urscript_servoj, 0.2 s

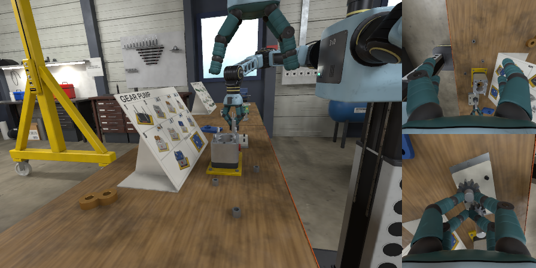R joints 98 47 -108 112 -90 76 83, 435 -161 89, 1 0 -100, -95 32 0, 11, tips 19 -13 130, 19 14 131, -19 4 130, -19 -5 130. L joints 124 80 -96 111 -73 114 34, 379 366 313, 0 1 -100, 100 -2 0, 112, tips 19 66 131, 19 -66 131, -19 -66 131, -19 66 131. Torso joints 755. Base. Camera 395 748 294, 20 -94 -27, -98 -20 -5
servoj([1.7025, 0.8152, -1.8860, 1.9530, -1.5742, 1.3254, 1.4537]) # right
rq_move(230) # right
set_thumb([0.019, -0.013, 0.130]) # right
set_index([0.019, 0.014, 0.131]) # right
set_middle([-0.019, 0.004, 0.130]) # right
set_ring([-0.019, -0.005, 0.130]) # right
servoj([2.1718, 1.3885, -1.6670, 1.9448, -1.2792, 1.9900, 0.5893]) # left
rq_move(0) # left
set_thumb([0.019, 0.066, 0.131]) # left
set_index([0.019, -0.066, 0.131]) # left
set_middle([-0.019, -0.066, 0.131]) # left
set_ring([-0.019, 0.066, 0.131]) # left
set_torso([0.755])
set_base([0.000, 0.000, 0.0000])

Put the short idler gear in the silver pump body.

servoj([1.7328, 0.8076, -1.8615, 1.9530, -1.5339, 1.3695, 1.4547]) # right
rq_move(255) # right
set_thumb([0.019, 0.007, 0.119]) # right
set_index([0.019, -0.019, 0.111]) # right
set_middle([-0.019, -0.025, 0.108]) # right
set_ring([-0.019, 0.024, 0.109]) # right
servoj([2.1718, 1.3903, -1.6670, 1.9461, -1.2794, 1.9899, 0.5889]) # left
rq_move(1) # left
set_thumb([0.018, 0.066, 0.131]) # left
set_index([0.019, -0.066, 0.132]) # left
set_middle([-0.019, -0.067, 0.131]) # left
set_base([0.000, 0.000, -0.0003])
